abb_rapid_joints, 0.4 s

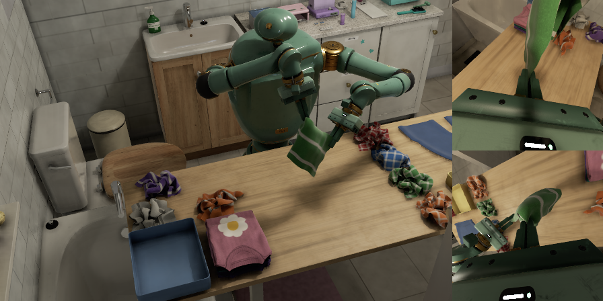R joints 127 23 -79 83 143 -116 106, 547 -64 364, 24 22 -95, -3 -97 -23, 2. L joints 94 41 -70 110 102 -64 16, 552 35 228, 34 -70 -63, -92 -38 -8, 3. Torso joints 236. Base. Camera 1736 -585 1243, -77 16 -62, 26 96 -7
T_ROB_R: MoveAbsJ [127.3,23.4,-79.4,83.2,142.8,-115.9,106.4], vmax, fine, tool0;
T_ROB_R: g_MoveTo 1.8;
T_ROB_L: MoveAbsJ [93.8,41.3,-70.4,110.4,102.4,-64.0,16.0], vmax, fine, tool0;
T_ROB_L: g_MoveTo 2.8;
Set_torso [236.0];
Set_base [0.0,0.0,0.0];

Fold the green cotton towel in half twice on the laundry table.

T_ROB_R: MoveAbsJ [122.8,24.1,-75.7,85.0,138.9,-118.5,90.8], vmax, fine, tool0;
T_ROB_R: g_MoveTo 2.9;
T_ROB_L: MoveAbsJ [99.7,39.0,-73.0,104.5,112.3,-75.3,11.6], vmax, fine, tool0;
T_ROB_L: g_MoveTo 3.8;
